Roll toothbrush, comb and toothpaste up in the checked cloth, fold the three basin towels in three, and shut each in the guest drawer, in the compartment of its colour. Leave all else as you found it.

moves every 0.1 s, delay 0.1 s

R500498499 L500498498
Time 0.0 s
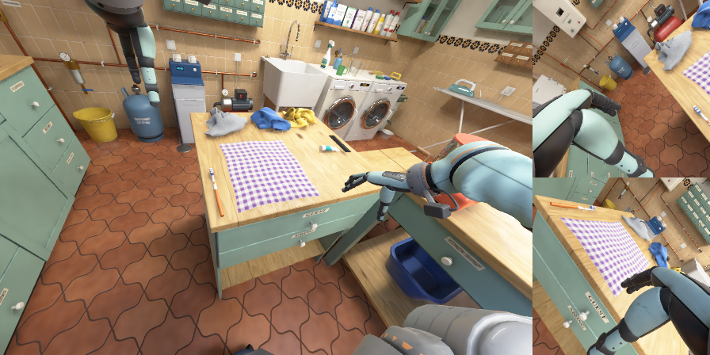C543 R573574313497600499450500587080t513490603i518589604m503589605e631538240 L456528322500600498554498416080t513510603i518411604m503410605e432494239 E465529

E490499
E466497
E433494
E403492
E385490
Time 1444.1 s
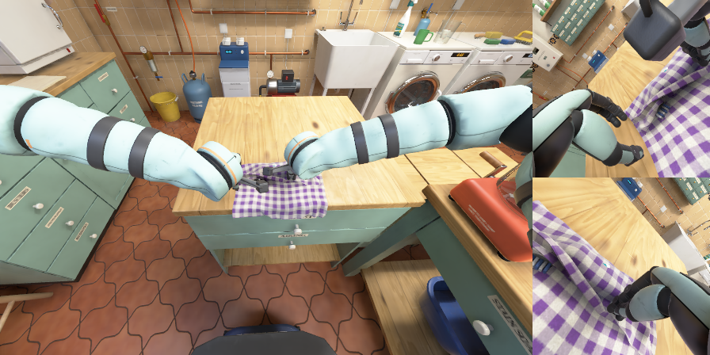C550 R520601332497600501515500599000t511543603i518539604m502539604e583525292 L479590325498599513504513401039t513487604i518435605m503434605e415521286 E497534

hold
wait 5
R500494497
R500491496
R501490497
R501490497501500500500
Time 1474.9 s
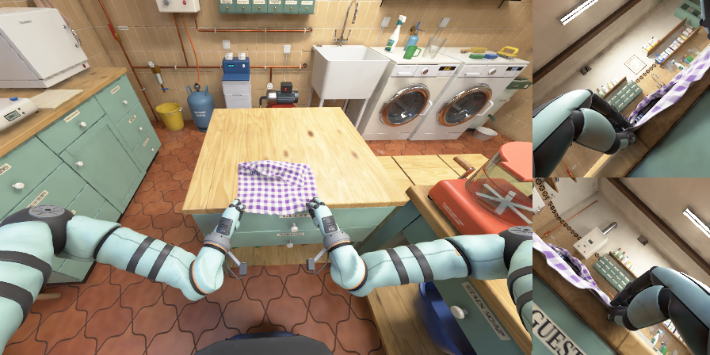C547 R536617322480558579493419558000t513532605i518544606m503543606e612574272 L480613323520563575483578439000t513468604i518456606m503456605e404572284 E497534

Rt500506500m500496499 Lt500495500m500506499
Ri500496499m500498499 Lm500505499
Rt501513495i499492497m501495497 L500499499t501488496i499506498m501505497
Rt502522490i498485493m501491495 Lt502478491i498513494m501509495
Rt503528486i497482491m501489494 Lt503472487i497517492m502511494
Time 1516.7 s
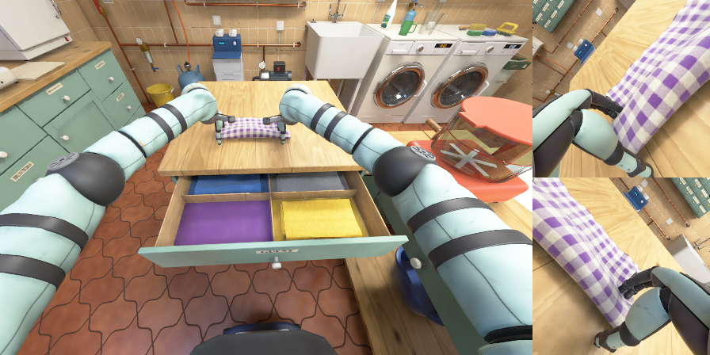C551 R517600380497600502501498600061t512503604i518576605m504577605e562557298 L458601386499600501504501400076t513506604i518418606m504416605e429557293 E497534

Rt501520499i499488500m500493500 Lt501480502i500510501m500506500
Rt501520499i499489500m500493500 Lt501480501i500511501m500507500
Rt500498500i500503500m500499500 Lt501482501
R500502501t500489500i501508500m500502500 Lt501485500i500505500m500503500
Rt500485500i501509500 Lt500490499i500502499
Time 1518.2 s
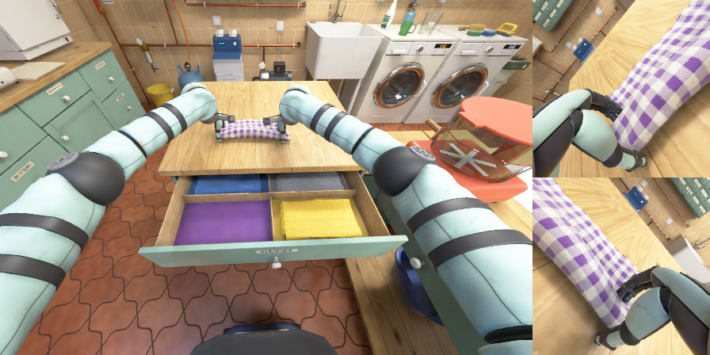C550 R518600380497600502501498600046t513508605i518566605m504569605e562557298 L458600386499600501504501400056t512494605i518425605m504424605e429557294 E497534

Rt501516497i500492499m500493499 Lt500501500i500501500
Rt500510499m500493500 Lt501494500i500506500m500503500
R500501499t500504500i500497500 Lt501486500i500510500m500505500
Rt499499501m500496501 Lt501481498i500512499m500507499
L499501499t501480498i500510499m500507499
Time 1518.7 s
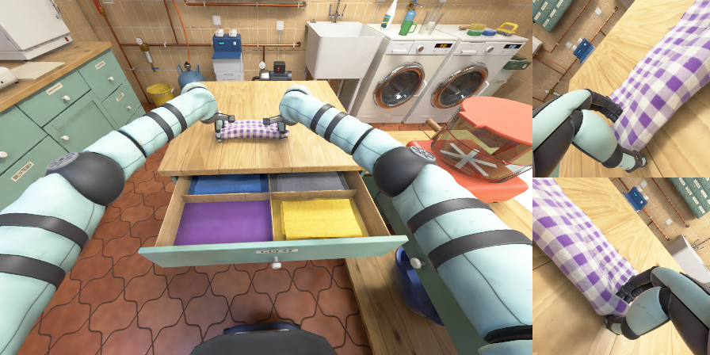C551 R518601380497600503501497600021t514526603i518558604m504560604e562557298 L458600385499600500504501400050t512492605i518431605m504427605e429556293 E497534

Rt499497501 Lt501486498i500507499m500506499
Rt499496501 L500501499t501492499i500505500m500507500
Rt500494501i500502500m500502500 Lt500498500
Rt499492502i500504501m500504501 L501500498t500501501
Rt499491502i500505501m500505501 Li500501500m500502500
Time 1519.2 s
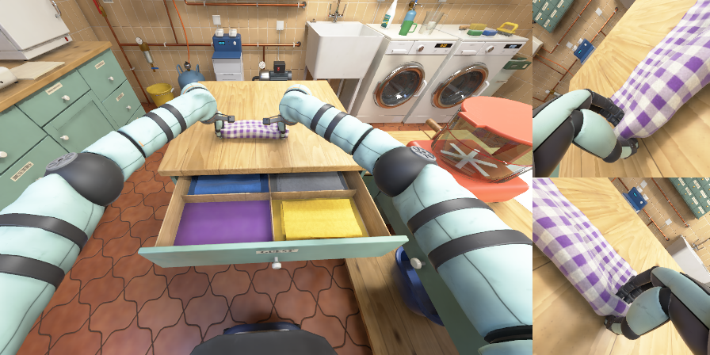C551 R518601380497600503501497600021t513525603i518559604m504559605e562557298 L458601385499600501504501400025t513476603i518440605m504437604e429557293 E497534

Rt499490502 Lm500502500
Rt499489501m500504500 Lt500503501
Rt500489501 Lm500501501
Rt499488501
Rt500489501m500499500
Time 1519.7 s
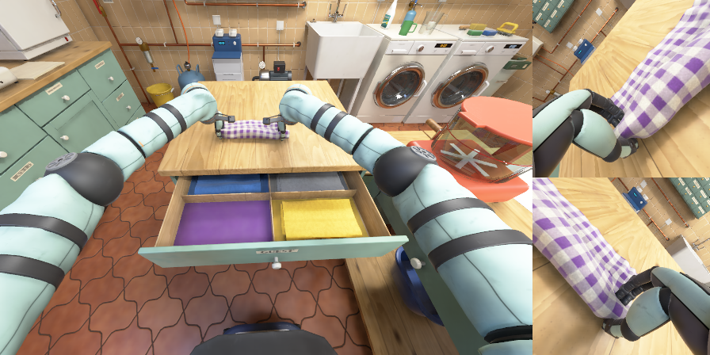C551 R518600380497600503501497600031t513520604i518563605m504564605e562557298 L458601385499600501504501400024t513476603i518441605m504439605e429557293 E497534

Rt499489501 Lm500501500
Rt500499500i500496500m500495500 Lt500504501
Rt500506499i500495499m500499499 Lt500505501i500498501m500499500
Rt501514497i500491498m500497499 Lt500507501i500497501m500498500
Rt502519495i499489497m500496498 Lt500508501i500497500
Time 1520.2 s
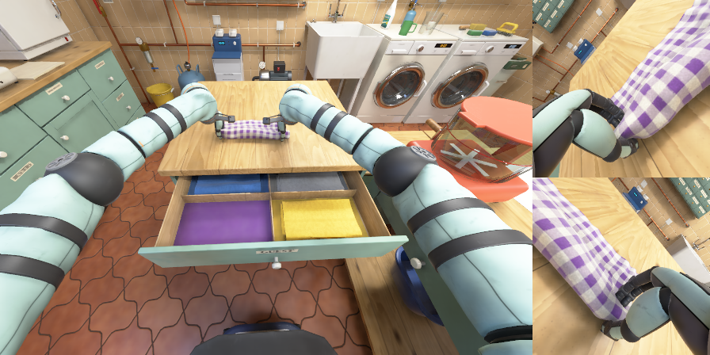C551 R517600380497600503501497600030t513518604i518559605m504561605e562557298 L458600385499600501504501400025t513477604i518440605m504439605e429557293 E497534

Rm500496499 Lt500508501i500498500
Rt501511498m500496500 Lt500509501i500498500
Rt500502501i500499501 Lt500509501
Rt499496502i501501501m500500501 Lt500510501
Rt499495502m500500501 Lt500509501
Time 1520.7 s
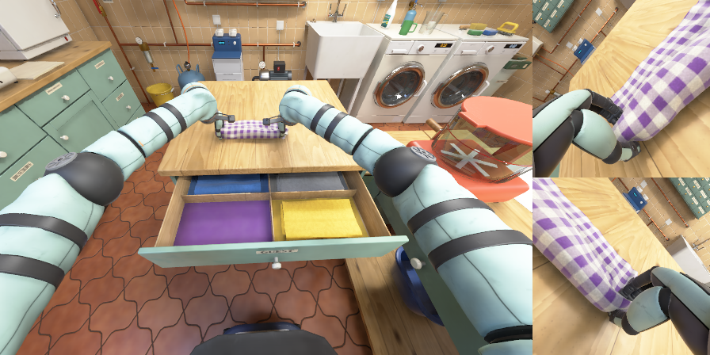C551 R517601380497600503501497600007t514534601i517551603m504556604e562557298 L458600385499600501504501400032t513482604i518437605m504437605e429556293 E497534

Ri500501501 Lt500501501i500503500m500503500
Rt499495502i500502501 Lt500497500m500501500
R500500499t499493502i500503501 Lt500490498i500507499m500503499
Rt499491502i500504501m500499501 Lt501482496i500511498m500505499
Lt501481495i500511497m500506498
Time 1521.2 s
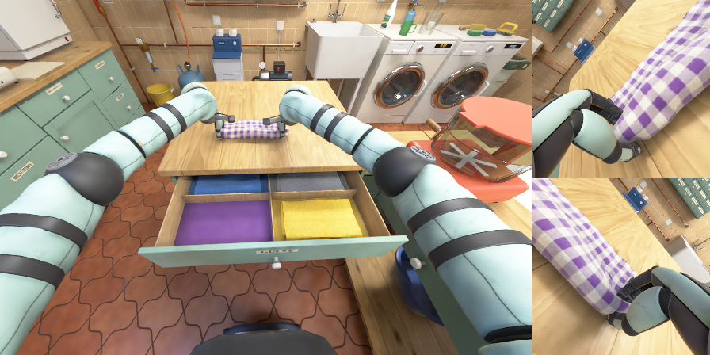C551 R517601380497600503501497600012t513530603i518553605m504557604e562557298 L458600385499600501504501400027t513480604i518441605m504439605e429556293 E497534

Rt499491502i500503501 Lt501486496m500505499
Rt499491502 Lt500495499i500504499m500504500
Rt500491502 Lt500502502i500500501m500501501
Rt500491502i500502500 Lt499505502i500499501
Rt500497501i500497500m500497500 Lt500502501i500500501m500501500
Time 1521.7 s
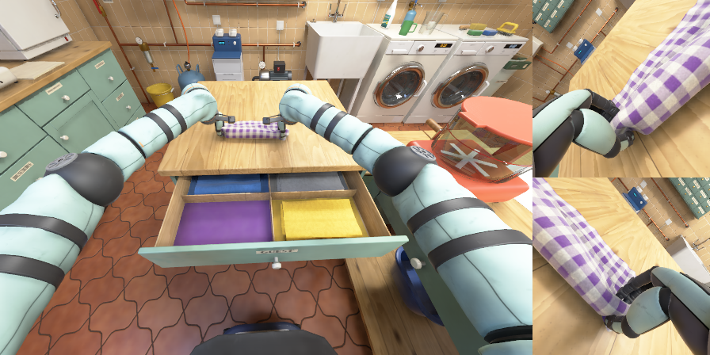C551 R517600380497600503501497600018t513525604i518556606m504556605e562557298 L458601385499600501504501400007t514467602i518449604m504446604e429557293 E497534

Rt500502500i500496499m500499500 L501500498t500496499i500503499m500503500
Rt501509498i500492498m500497499 Lt500496499i500503500
R500502498t502516495i500489496m500495498 Lt500498500i500502500
Rt502516495i500490497 Lt500498500i500502500
Rm500496499 Lt500492497i499506498m500503499
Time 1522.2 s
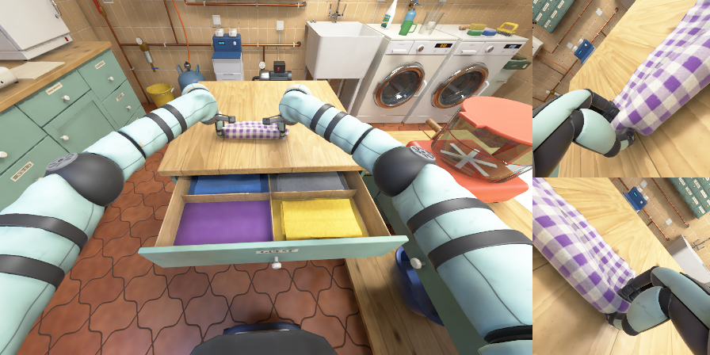C551 R517601380497600503501497600004t514534602i518549603m504551604e562557298 L458601385499600501504501400005t514467602i518450604m504448604e429557293 E497534

Lt501490496i499507498m500504499
Ri499494498m500497499 Lt501490496i499507498m500504499
Rt501509497i499493498 Li500507498
Rm500496499 Lm500503499
Lt501491497
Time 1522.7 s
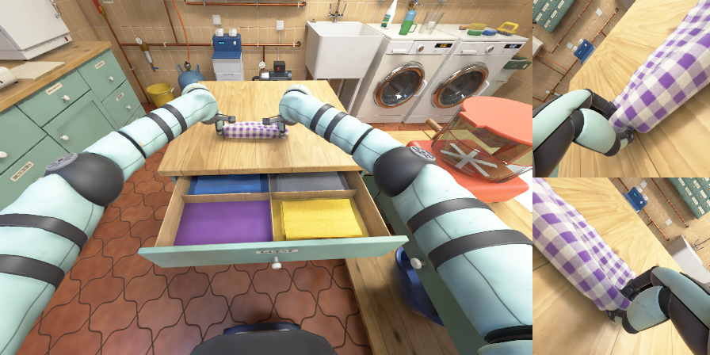C551 R517601380497600503501497600001t514535602i517548604m504550604e562557298 L458601385499600501504501400002t514465602i517452604m504450604e429557293 E497534

Rt501510496i500492497 Li500508497m500504499
Rm500496499 Lt501490496
Ri500491497
hold
hold
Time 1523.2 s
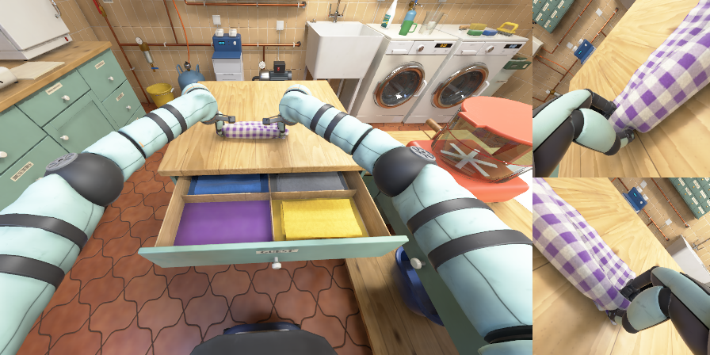C551 R517601380497600503501497600001t514535602i518548604m503549604e562557298 L458601385499600501504501400001t514465602i518452604m503450604e429557293 E497534

R500497498t501511496 L499497497t500490496
R500495498 L500495497
R499492498i499491497m500496499 L500492497m500504499
R499491497 L500490497t500490496
R500491497m500496498 L501490496i499509497
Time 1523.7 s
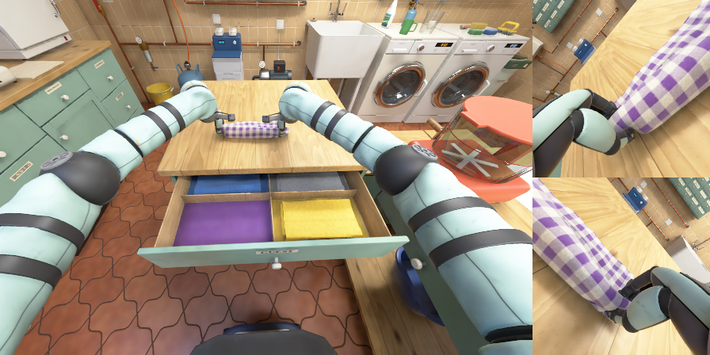C551 R517599380497600503501497600001t514535603i518548604m503548605e562556297 L458599384499600501504501400000t514464602i518452604m503452604e428556292 E497534

R500492498t501512495i500490496m500496498 L503491496
R500491499 L503490497
R499490499 L502489496t500489496
R499488498 L502489495
R500488498 L502490496
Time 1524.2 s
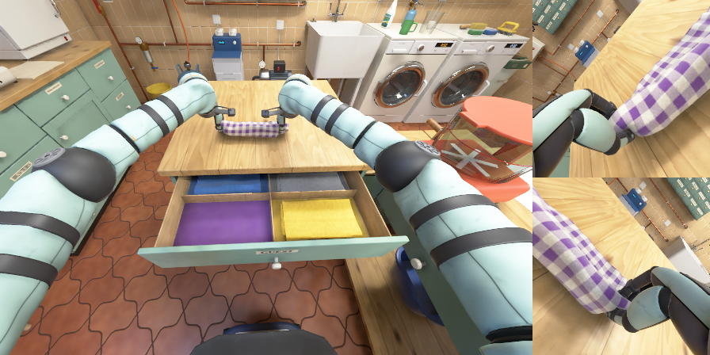C551 R517594380497600503501497600001t514534603i518547605m503548604e561554298 L459594383499600501504501400000t514465602i518452604m503452604e427554292 E497534

R501488497 L501489496i500510497m500504499
R501489497 L501489497
R500493497 L501493497t500489495
Lt500488495i499510496m501504498
L500498498
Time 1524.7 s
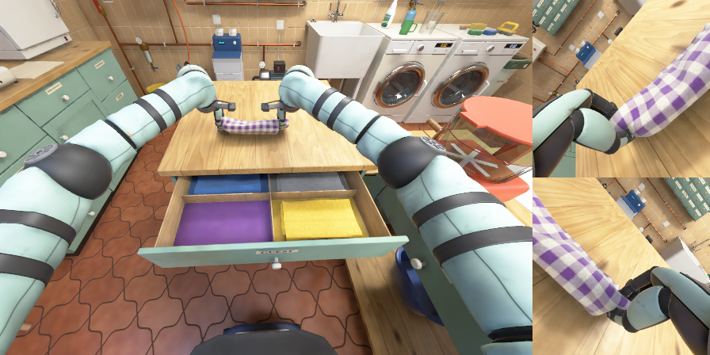C551 R517590380497600503501497600001t514534603i518547605m503548604e562552298 L460590383499600501504501400000t514465603i519452605m503452605e426552293 E497534

hold
Lm500504498
hold
hold
hold
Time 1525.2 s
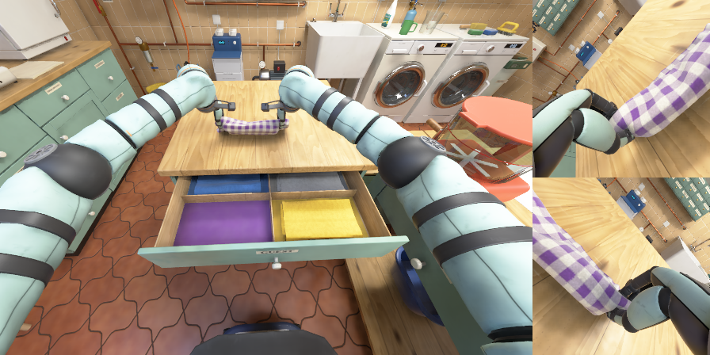C551 R517590380497600503501497600001t514534603i518547605m503548604e562552298 L460590383499600501504501400000t514465603i518452605m504453604e426552293 E497534

R500490497498500500500 L500491496498500500500
R500482496496500500500 L501483493497500500500
R500480495496500500500 L501479492496500500500
R499482493496500500500 L500481490496500500500e504488501
R498486485497500500500e503492500 L498487482497500500500e490492498
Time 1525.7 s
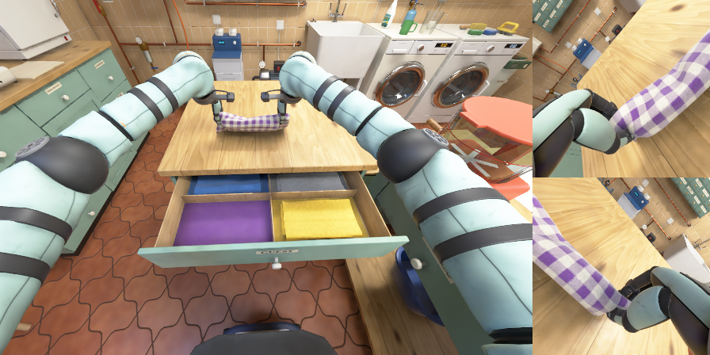C551 R516583379497600498501502600001t514534603i518547605m503548604e560549298 L460583381499600496504496400000t514465603i518452605m504453604e427549293 E497534

R496492476498500500500e515497500 L496492475497500500500
R496495471498500500500 L495494471497500499500
R496496470497500500500 L494495470497500499500
R495495469497500500500 L494495471497500500500
R495494469497500500500 L494496471497500500500
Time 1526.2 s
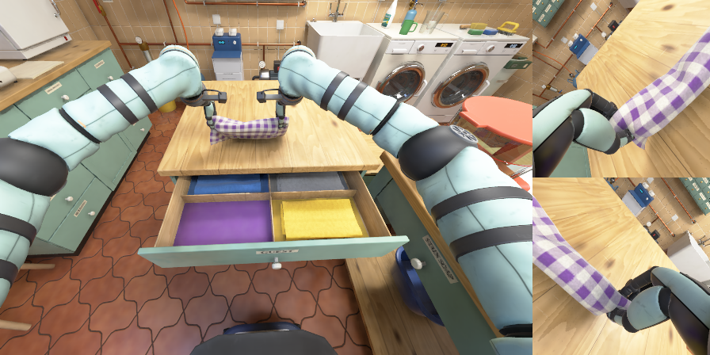C551 R514580366497600494501506600001t514534603i518547605m503548604e568547297 L457580367499600492504492400000t514465603i518452605m504453604e414547289 E497534

R495494470497500500500 L494495471497500500500
R494495470497500500500 L495494472497500499500
R494497468496500500500 L493497469496500499500
R493499466496500500500 L492501465496500500500
R493501464496500500500 L492502465496500500500
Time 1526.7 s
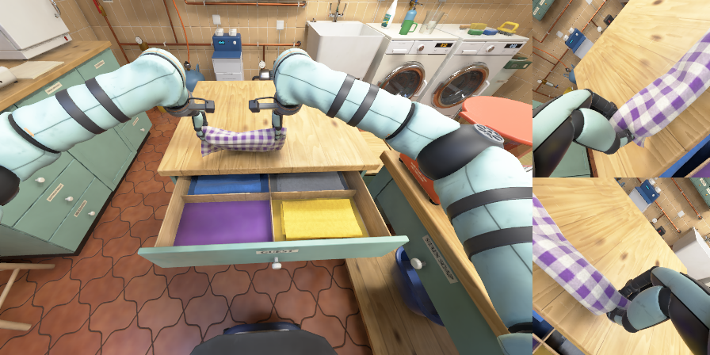C551 R510578349497599489501511599001t514534603i518547605m503548604e575546296 L453579351499599487504487401000t514465603i518452605m504453604e402545284 E497534

R493503464496500499500 L492502466495500500500
R493504465495500499500 L493503466495500500500
R493504466495500500500 L493503466496500500500
R493504465496500500500 L493502464496500500500
R492504465496500500500 L493502463495500499500
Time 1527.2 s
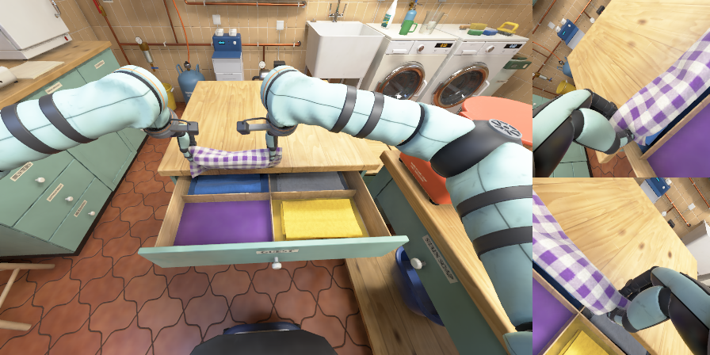C551 R506581330498598482501518598001t514534603i518547605m503548604e578543296 L449581332499598481504481402000t514465603i518452605m504453604e391543276 E497534

R492507468496500500500 L494507465495500499500
R492512470496500500500 L494513467496500500500
R494515471496500500500 L494516469496500500500
R495515469496500500500 L494517469496500500500
R495515468496500500500 L494517469496500500500
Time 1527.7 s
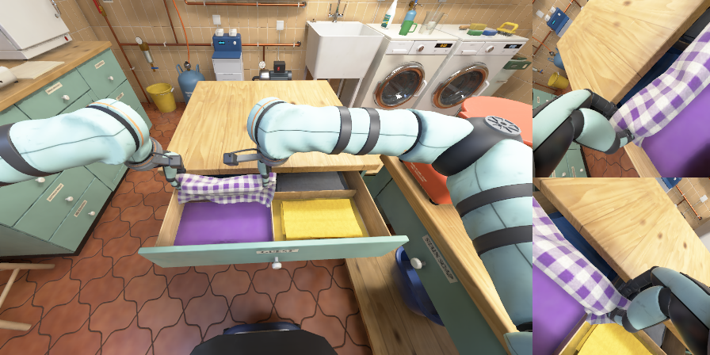C551 R501587313498597476501524597001t514534603i518547605m503548604e577542296 L445588314500597474504474403000t514465603i518452605m504453604e383541267 E497534

R496516470497500500500 L494517471497500500500
R498518479497500500500 L496518479497500500500
R499520488497500500500e497519501 L498519487496500500500
R499521492497500500500e498521500 L499520492496500500500
R500522492496500500500e498519500 L500520493497500500500
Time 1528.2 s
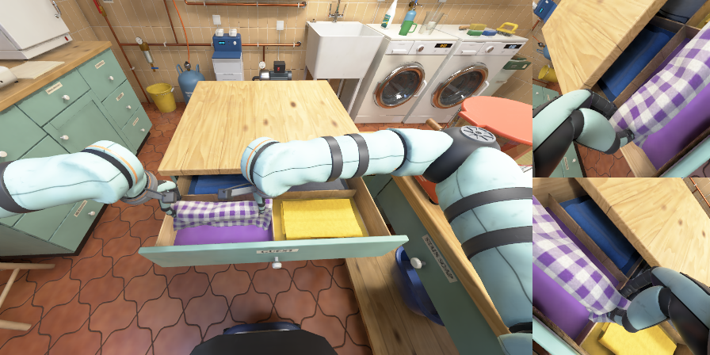C551 R499598301498596470501530596001t514534603i518547604m503548604e575547297 L442599302500595468504468405000t514465603i518453605m504453604e378544261 E497534

R501520492497500500500e499517499 L501519492497500500500
R501519492497500500500e499517499 L502519491497500500500
R500517495e499516498 L501516494498500500500
R500516498 L500516497
R500514499499500500500 L500514499
